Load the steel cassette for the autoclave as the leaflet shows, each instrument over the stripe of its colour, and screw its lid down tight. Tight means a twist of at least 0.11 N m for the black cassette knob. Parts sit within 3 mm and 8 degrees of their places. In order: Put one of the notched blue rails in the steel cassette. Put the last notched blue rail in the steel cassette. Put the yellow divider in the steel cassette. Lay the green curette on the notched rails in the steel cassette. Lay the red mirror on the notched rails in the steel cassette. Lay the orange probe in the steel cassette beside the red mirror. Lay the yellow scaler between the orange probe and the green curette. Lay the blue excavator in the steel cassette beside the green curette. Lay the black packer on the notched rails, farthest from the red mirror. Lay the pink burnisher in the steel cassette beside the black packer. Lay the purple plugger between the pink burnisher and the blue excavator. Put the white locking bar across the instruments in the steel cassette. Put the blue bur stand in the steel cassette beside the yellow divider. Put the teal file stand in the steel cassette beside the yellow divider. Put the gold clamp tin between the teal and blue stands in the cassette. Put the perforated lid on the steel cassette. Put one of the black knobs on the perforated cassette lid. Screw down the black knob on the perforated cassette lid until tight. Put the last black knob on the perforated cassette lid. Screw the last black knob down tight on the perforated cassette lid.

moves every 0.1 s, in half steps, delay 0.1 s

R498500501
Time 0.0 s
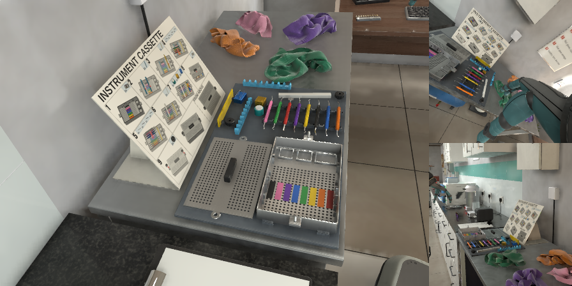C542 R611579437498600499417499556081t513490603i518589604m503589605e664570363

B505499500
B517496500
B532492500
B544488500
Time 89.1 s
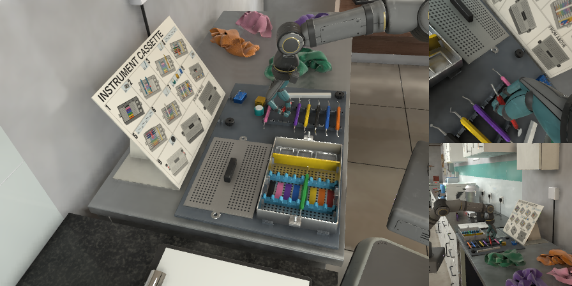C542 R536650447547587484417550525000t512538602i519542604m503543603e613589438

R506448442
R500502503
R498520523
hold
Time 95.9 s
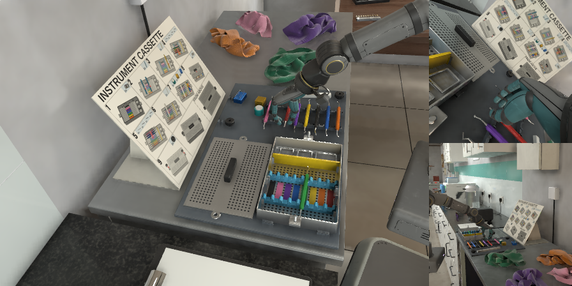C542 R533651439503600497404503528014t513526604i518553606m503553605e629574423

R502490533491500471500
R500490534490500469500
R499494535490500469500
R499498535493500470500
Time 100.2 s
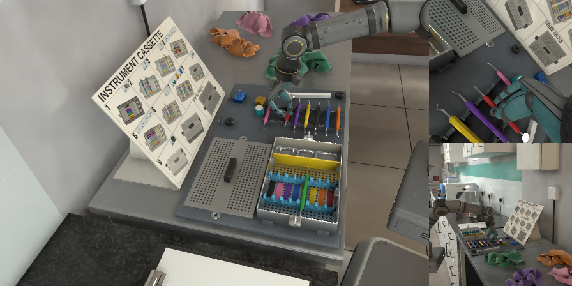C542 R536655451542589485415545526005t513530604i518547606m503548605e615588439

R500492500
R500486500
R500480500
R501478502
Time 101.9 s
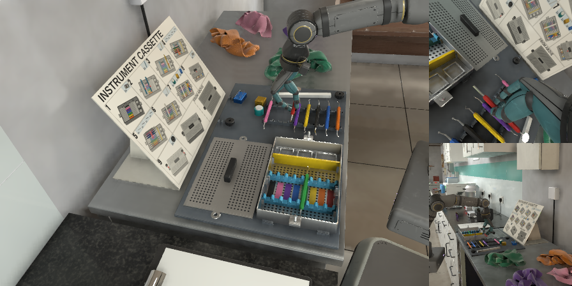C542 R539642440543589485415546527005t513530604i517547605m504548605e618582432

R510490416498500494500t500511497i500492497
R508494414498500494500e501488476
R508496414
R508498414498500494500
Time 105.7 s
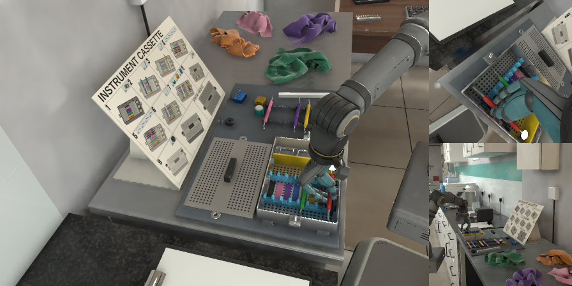C542 R546651370551584484421554530005t512530605i519547605m503548605e608577412

R503506500
R503506500
R503506500
hold
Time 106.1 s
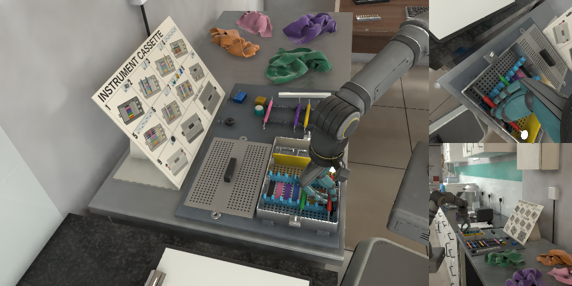C542 R546652370551584484421554530005t512530605i519547605m503548605e608577412

R501504502
hold
R501504502
R500504500
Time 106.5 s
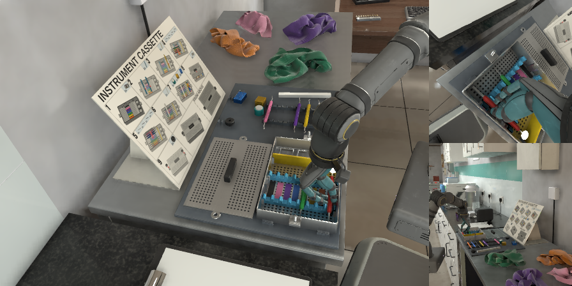C542 R547653370551584484421554530005t512530605i519547605m503548605e608578412

R500506500
R498500501
R500498500
hold
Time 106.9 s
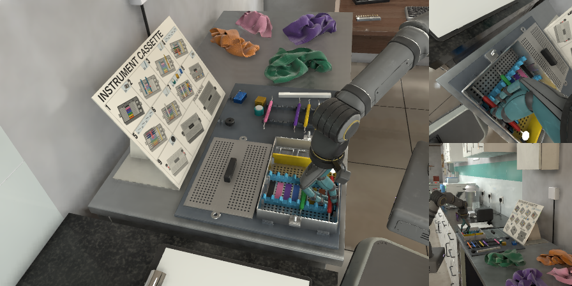C542 R547653370551584484421553530005t512530605i518546605m503548605e607578412

hold
hold
hold
Rt502511497
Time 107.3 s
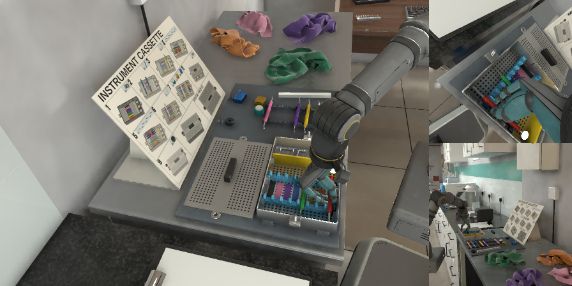C542 R547653370551584484421554530005t512530605i518546605m503548605e608578411

Rt502508497i499496498m501498499
hold
hold
Rm500497499
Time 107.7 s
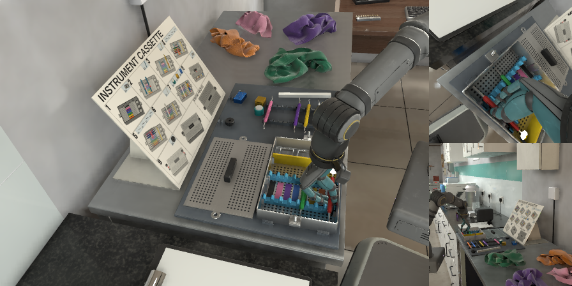C542 R547653370551584484421554530005t513529605i518546605m504548605e608578411

Rt502510497i500495498
Rt502511497i500494498
Rt502512496m500497498
Ri499494498
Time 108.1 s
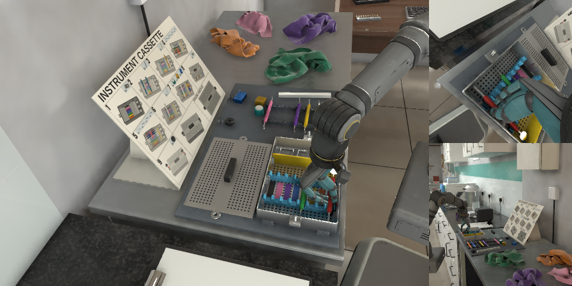C542 R547653370551584484421554530005t513529604i518546605m503548605e608578411

hold
hold
hold
hold
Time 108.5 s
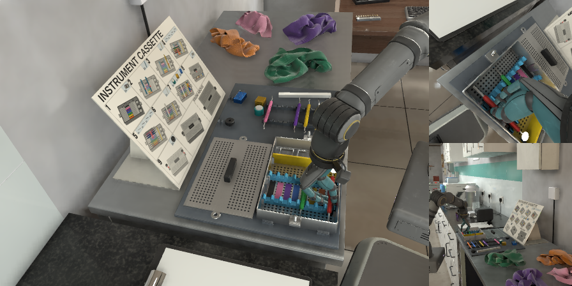C542 R547653370551584484421554530005t513530604i518547605m503548605e608578411

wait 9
R500500503500502500500
R500500503498504501500
R500500503497506500500t501511496i500493497m500497499
R500500503497508500500
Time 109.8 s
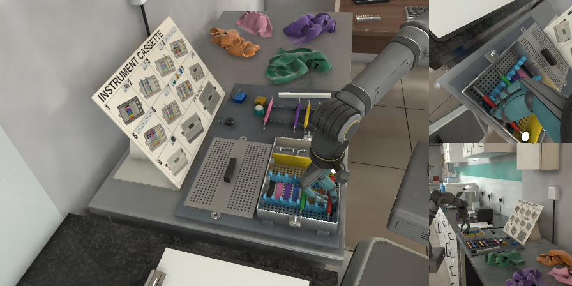C542 R547653370551584483421553531005t513530604i518547605m503548605e608577411

R500500506497508500500
R500500506498506501500
hold
R500502503
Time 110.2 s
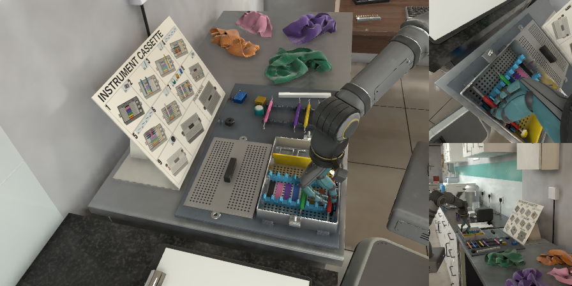C542 R547653370550584480423554533005t512530604i518546605m503548605e608577412

hold
R498504501
R498504501
R501504502i499495499
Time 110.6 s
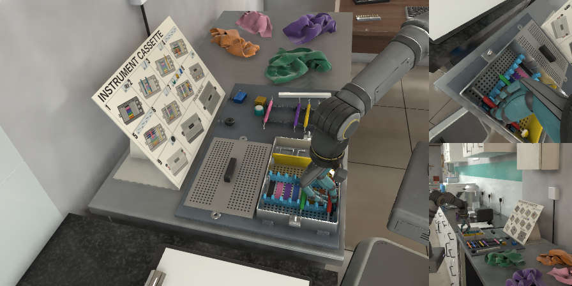C542 R547654370550584480423554534005t512529604i518546605m503548605e608577412

R501506502
hold
R500504503
R500504503
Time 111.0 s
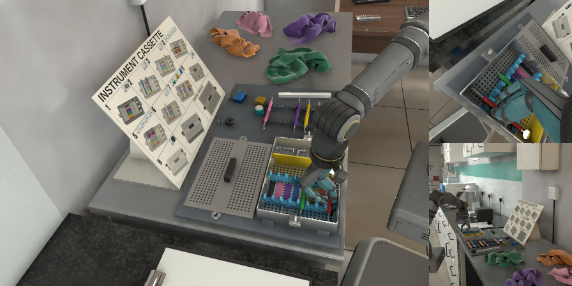C542 R547654370550584480422554534005t512529604i518546605m503548605e608577412

hold
R500500503
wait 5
Rt502510497i500496498m500498499
R500500503t501504499i500498499m500499500
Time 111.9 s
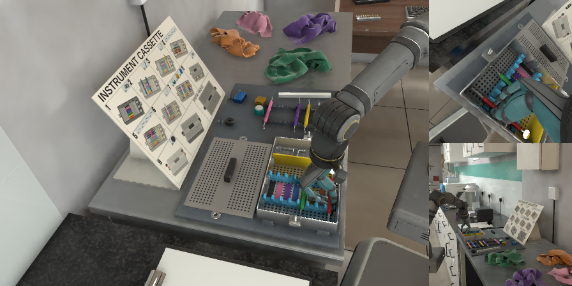C542 R547654370550584480423554534005t512529604i518546605m503547605e608577412

Rt500499500i500501500m500501500
R498498504t500499500i500501500
Rt500498500i500502500m500502500
Rt500498500i500503500m500503500
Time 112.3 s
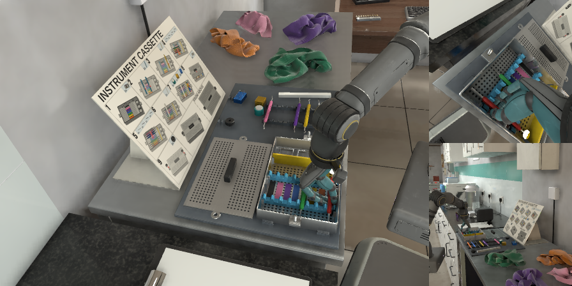C542 R546654370550584480423554534008t512527604i518547605m503548605e608577412

Ri500502500
hold
Rt500498500m500502500
hold
R498500501m500503500
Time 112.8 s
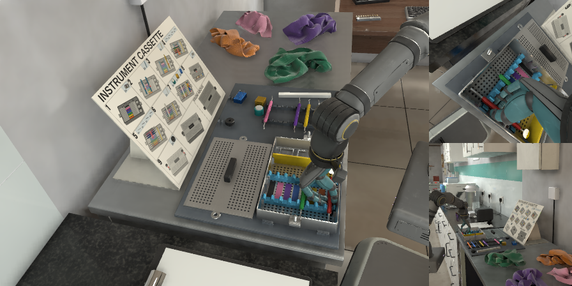C542 R546654371550584480423553534010t512527604i518549605m503549604e608577412

R497498503t499497500m500503501
R495494504m500504501
R493490504
R491486505t500497500
R490484506t500499500
R490480506t500502500m500503501
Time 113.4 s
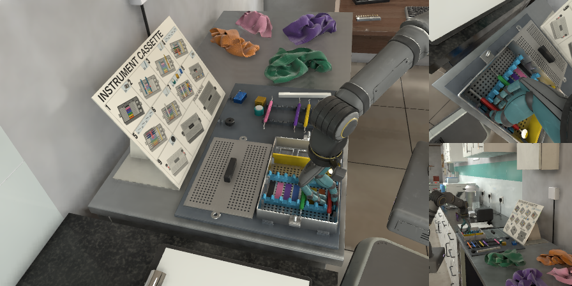C542 R546653371549585480422553534013t512524604i518549605m503551605e608577412

R491476505i500503500m500500501
R494474502t501503500m500499500
R497480503
hold
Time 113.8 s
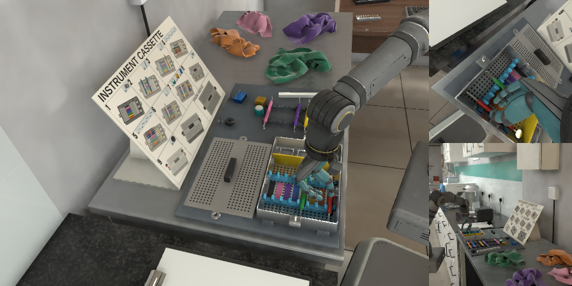C542 R544649371550584480423554534014t512526604i518551605m503553606e608577412

hold
Rt500500501
R501498502
hold
R501492504500500503500
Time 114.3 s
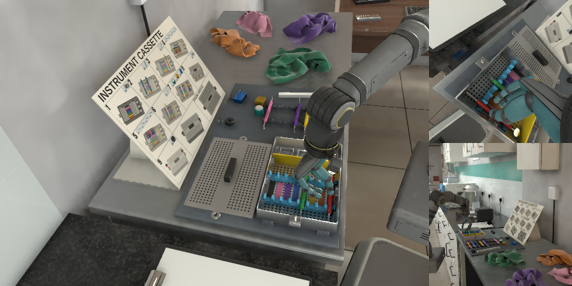C542 R544648371550584480423554534013t512527605i518552605m503552605e608577411

R503480510501498510500
R509466523501498517500
R515454537504496526500
R525458547506494526500
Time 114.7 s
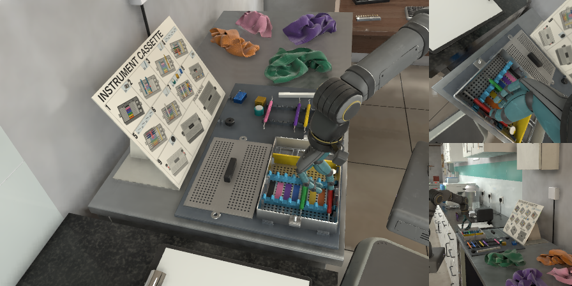C542 R544644374544588481419548533013t512527605i518552605m503552605e613575410

R524474550509496523500e613474352
R522490550510496518500e588494344
R516492550507498518500
R521488561507496520500
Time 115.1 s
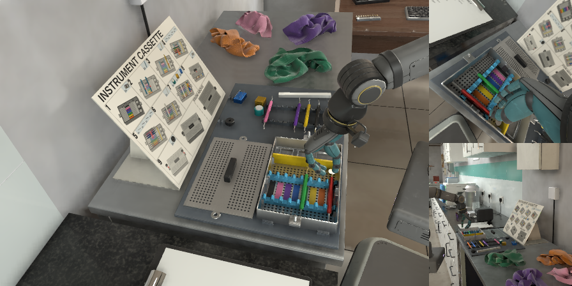C542 R548640382533594486412535533013t512527605i518552605m503552605e631570390

R528486573508496522500
R534488584508496522500
R535490588507498520500
R535494591507498520500
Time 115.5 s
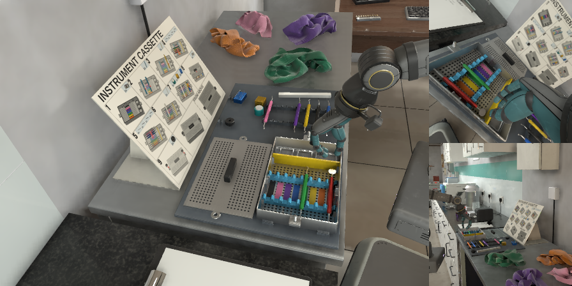C542 R552638394520597490408522532013t512527605i518552605m503552605e642572378

R535494591507498520500
R535496591507498518500
R535496591507498518500
R535498591507498518500
